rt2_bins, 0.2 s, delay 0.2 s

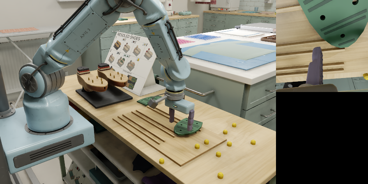R 436 -247 815, -1 0 -100, 9 -100 0, 72. Base. Camera -160 -842 1258, 55 75 -37, 80 -59 -1

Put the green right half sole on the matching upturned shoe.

0 129 129 119 129 127 130 2 128 128 128
